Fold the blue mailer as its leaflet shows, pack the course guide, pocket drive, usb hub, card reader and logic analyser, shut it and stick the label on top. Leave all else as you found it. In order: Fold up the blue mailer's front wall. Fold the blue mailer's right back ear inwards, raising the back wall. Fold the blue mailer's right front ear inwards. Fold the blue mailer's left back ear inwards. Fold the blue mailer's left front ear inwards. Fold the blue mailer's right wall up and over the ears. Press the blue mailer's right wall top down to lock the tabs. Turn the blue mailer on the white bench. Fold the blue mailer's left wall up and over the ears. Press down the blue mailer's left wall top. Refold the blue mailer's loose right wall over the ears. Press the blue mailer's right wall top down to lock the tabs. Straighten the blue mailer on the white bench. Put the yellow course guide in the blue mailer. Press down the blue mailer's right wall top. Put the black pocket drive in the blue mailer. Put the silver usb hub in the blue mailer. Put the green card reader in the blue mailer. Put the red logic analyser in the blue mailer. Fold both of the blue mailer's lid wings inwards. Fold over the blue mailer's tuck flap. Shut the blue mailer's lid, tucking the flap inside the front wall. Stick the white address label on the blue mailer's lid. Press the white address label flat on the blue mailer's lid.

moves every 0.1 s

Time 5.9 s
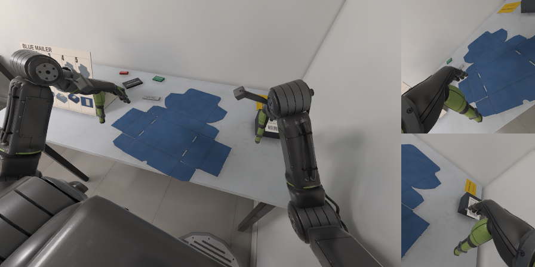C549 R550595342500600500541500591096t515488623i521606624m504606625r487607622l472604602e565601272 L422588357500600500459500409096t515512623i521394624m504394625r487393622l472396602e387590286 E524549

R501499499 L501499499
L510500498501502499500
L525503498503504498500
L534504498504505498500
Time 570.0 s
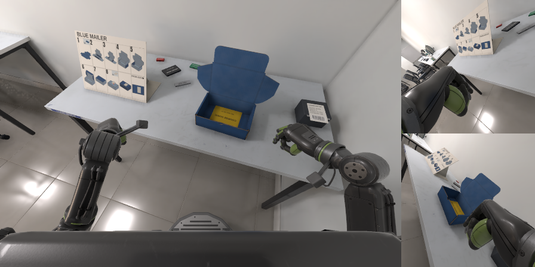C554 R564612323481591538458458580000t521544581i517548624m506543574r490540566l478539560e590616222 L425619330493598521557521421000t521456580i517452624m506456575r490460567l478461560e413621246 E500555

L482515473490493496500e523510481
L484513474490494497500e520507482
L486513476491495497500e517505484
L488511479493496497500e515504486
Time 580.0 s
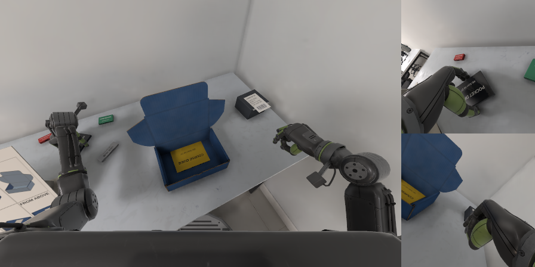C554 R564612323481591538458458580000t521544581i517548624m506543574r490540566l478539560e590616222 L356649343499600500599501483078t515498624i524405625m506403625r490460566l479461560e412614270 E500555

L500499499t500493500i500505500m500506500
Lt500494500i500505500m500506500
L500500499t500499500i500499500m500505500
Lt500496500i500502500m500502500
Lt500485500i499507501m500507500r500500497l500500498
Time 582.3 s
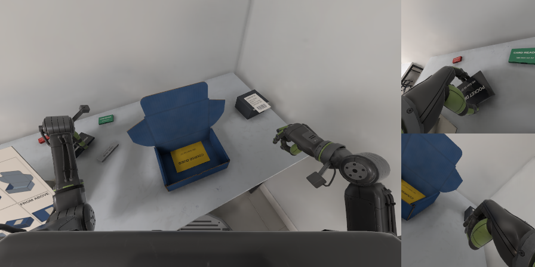C554 R564612323481591538458458580000t521544581i517548624m506543574r490540566l478539560e590616222 L366643338499600501592501461069t515493625i524409626m506409625r490458556l478458551e413618259 E500555

L526498486500518499500
L525498486500518500500
L525498486500518500500
L525498486500518500500
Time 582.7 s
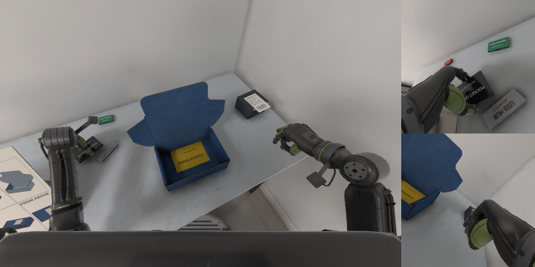C554 R564612323481591538458458580000t521544581i517548624m506543574r490540566l478539560e590616222 L377642332499600500578501437069t515493625i524409626m506409625r490458556l478458551e413621247 E500555

L524498486500518500500
L524498486499518499500
L525498486499518499500
L525498487500518500500
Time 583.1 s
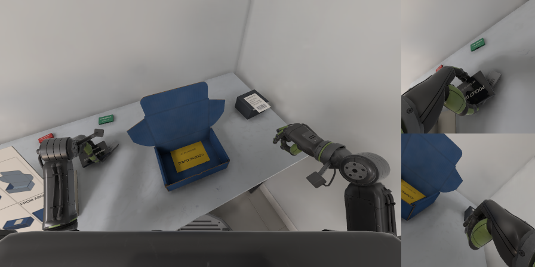C554 R564612323481591538458458580000t521544581i517548624m506543574r490540566l478539560e590616222 L387642327500600500558500419069t515493625i524409626m506409625r490458556l478458551e412621237 E500555

L525497486500518500500
L525498485500517499500
L525499486500517499500
L522498487500518500500
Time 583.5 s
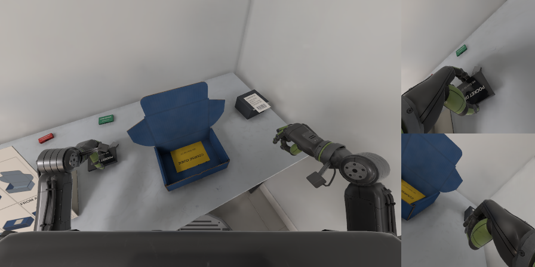C554 R564612323481591538458458580000t521544581i517548624m506543574r490540566l478539560e590616222 L398641321500600500535500406069t515493625i524409626m506409625r490458556l478458551e411620227 E500555

L519497488500518500500
L516497489500518499500
L514496490500518499500
L513495491500518500500
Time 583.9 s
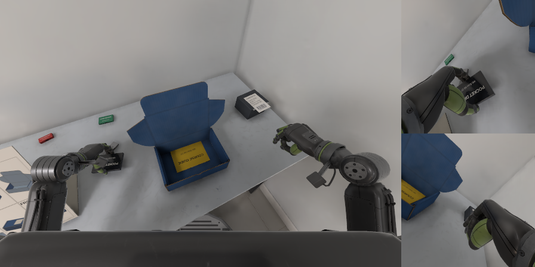C554 R564612323481591538458458580000t521544581i517548624m506543574r490540566l478539560e590616222 L405640316500600500509500400069t515493625i524409626m506409625r490458556l478458551e406616220 E500555

L513495491500518500500
L513496491500518499500
L512496491500518499500
L512495492500518500500
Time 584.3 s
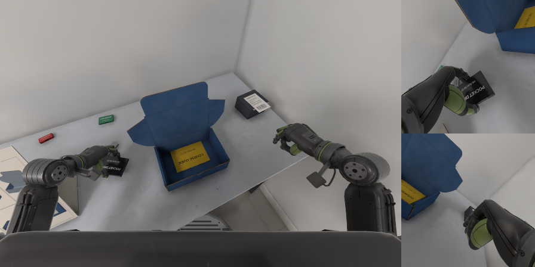C554 R564612323481591538458458580000t521544581i517548624m506543574r490540566l478539560e590616222 L411639312500600500482500402069t515493625i524409626m506409625r490458556l478458551e400611216 E500555

L513495492500517500500
L513495491500517500500
L512495490500518500500
L512495491500518500500
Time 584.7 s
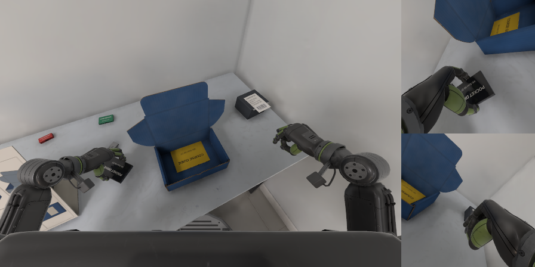C554 R564612323481591538458458580000t521544581i517548624m506543574r490540566l478539560e590616222 L416637308500600501457500410069t515493625i524409626m506409625r490458556l478458551e395606215 E500555

L513495491499518500500
L513495491499518500500
L513495491500518499500
L514496491500518499500
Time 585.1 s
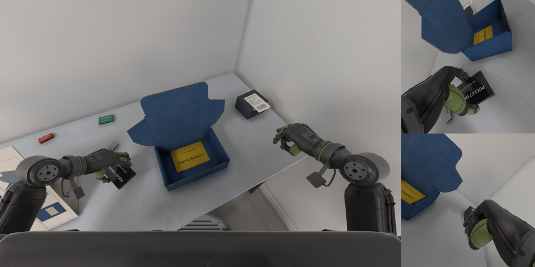C554 R564612323481591538458458580000t521544581i517548624m506543574r490540566l478539560e590616222 L422635304500600500434500425069t515493625i524409626m506409625r490458556l478458551e389602216 E500555

L515495492500518500500
L524488495500517500500
L534482499500516500500
L539478502499516500500
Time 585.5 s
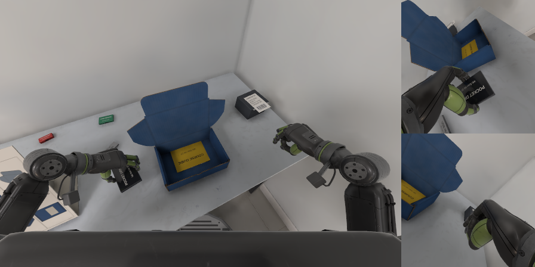C554 R564612323481591538458458580000t521544581i517548624m506543574r490540566l478539560e590616222 L432631302500600501417500444069t515493625i524409626m506409625r490458556l478458551e385599223 E500555

L539477504499515500500e496504541
L539483507500511499500
L539490511500507499500
L539495515
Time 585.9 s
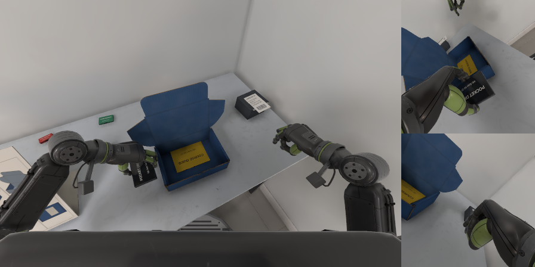C554 R564612323481591538458458580000t521544581i517548624m506543574r490540566l478539560e590616222 L448625304500600500409500459069t515493625i524409626m506409625r490458556l478458551e386603240 E500555

L540498519500501499500
L540499520e531521538
L540498520
L540497520501501500500t503472496i500513500m499513498r500499500
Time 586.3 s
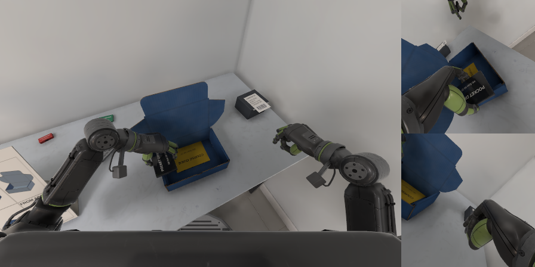C554 R564612323481591538458458581000t521544581i517548624m506543574r490540566l478539560e590616222 L465624313500600499408500460069t515493625i524409626m506409625r490458556l478458551e398610257 E500555

L538497518
L524498511
hold
Lt500473497m499513499
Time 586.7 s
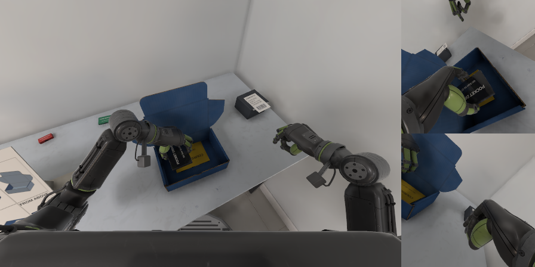C554 R563612323481591538458458581000t521544581i517548624m506543574r490540566l478539560e589616222 L476624318499600500408499461069t517492625i524408625m506409625r490457556l478458551e406612266 E500555

hold
hold
hold
hold
